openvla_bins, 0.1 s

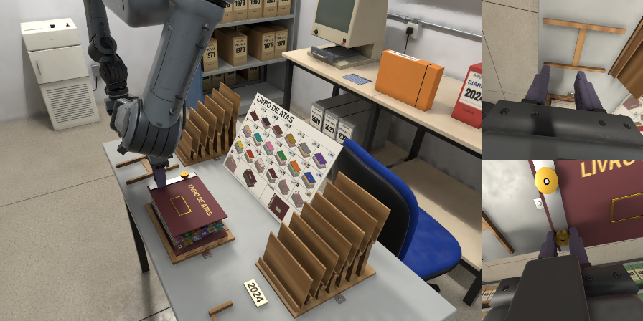R -249 61 1086, 0 82 57, 44 51 -74, 23. L -398 -103 1229, 7 89 45, 88 -27 40, 41. Base. Camera 773, 0 -82 -57

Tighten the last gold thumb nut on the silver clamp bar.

128 128 128 128 165 153 0 128 128 128 128 128 128 112 128 128 128
